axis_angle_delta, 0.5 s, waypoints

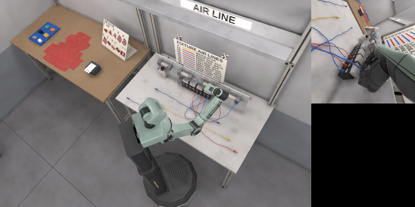R 597 336 189, 33 32 -89, -53 84 11, 1, tips 21 41 129, 25 68 131, 9 54 75, -13 52 68. Base. Camera 40 -617 1925, 4 51 -86, 93 -33 -15

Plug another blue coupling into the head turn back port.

position: 0.9 0.7 -0.1; rotation: -0.38 -0.92 -0.08 0.1; gripper: 0.0; thumb: 0.3 2.5 -1.5; index: 0.5 -2.3 -1.6; middle: 0.0 0.0 0.0; ring: 0.0 0.0 0.0
base: 0.0 0.0 0.0
